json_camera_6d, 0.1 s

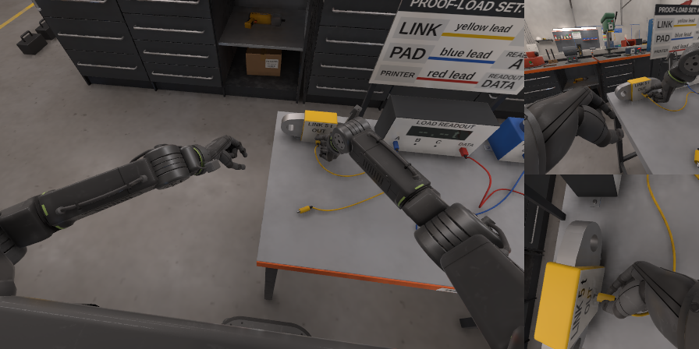R 179 -105 791, -53 -32 78, 57 55 61, 3, tips 13 28 104, 13 50 105, 6 37 55, -8 35 49, -18 34 44. L -48 -36 630, 63 39 68, -12 91 -40, 11, tips 12 -23 104, 12 -56 105, 6 -36 62, -8 -34 56, -18 -33 50. Base. Head 7 56. Camera 1486, 0 -56 -83
{"right": {"position": [0.179, -0.105, 0.791], "rotation": [0.630, -0.769, 0.113, 0.565, 0.553, 0.612], "gripper": 0.003, "thumb": [0.013, 0.028, 0.104], "index": [0.013, 0.050, 0.105], "middle": [0.006, 0.037, 0.055], "ring": [-0.008, 0.035, 0.049], "little": [-0.018, 0.034, 0.044]}, "left": {"position": [-0.048, -0.036, 0.630], "rotation": [0.770, -0.170, -0.616, -0.123, 0.907, -0.403], "gripper": 0.011, "thumb": [0.012, -0.023, 0.104], "index": [0.012, -0.056, 0.105], "middle": [0.006, -0.036, 0.062], "ring": [-0.008, -0.034, 0.056], "little": [-0.018, -0.033, 0.050]}, "base": [0.000, 0.000, 0.000], "head": [0.119, 0.970]}

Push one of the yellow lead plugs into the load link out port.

{"right": {"position": [0.179, -0.109, 0.792], "rotation": [0.630, -0.768, 0.113, 0.565, 0.553, 0.612], "gripper": 0.000, "thumb": [0.016, 0.040, 0.101], "index": [0.015, 0.038, 0.101], "middle": [0.006, 0.038, 0.054], "ring": [-0.009, 0.036, 0.048], "little": [-0.018, 0.035, 0.043]}, "left": {"position": [-0.048, -0.036, 0.631], "rotation": [0.770, -0.170, -0.615, -0.123, 0.907, -0.404], "gripper": 0.011, "thumb": [0.012, -0.023, 0.104], "index": [0.012, -0.056, 0.105], "middle": [0.005, -0.037, 0.062], "ring": [-0.008, -0.034, 0.055], "little": [-0.018, -0.033, 0.050]}, "base": [0.000, 0.000, 0.000], "head": [0.119, 0.970]}
